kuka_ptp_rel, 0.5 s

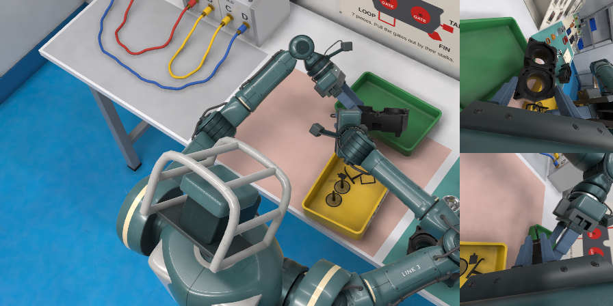R joints 85 37 -78 113 -122 56 -36, 523 -2 138, 59 55 -60, 58 23 78, 16. L joints 71 7 -35 50 92 -91 165, 587 -19 127, -13 -83 -55, -72 -30 63, 73. Torso joints 255. Base. Camera -365 -492 1594, 39 39 -83, 54 -83 -14

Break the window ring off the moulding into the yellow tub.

R: PTP_REL {A1 -1.86, A2 -4.39, A3 -1.39, A4 -6.23, A5 -2.33, A6 -2.48, A7 -1.23}
L: GRIP(63.6)
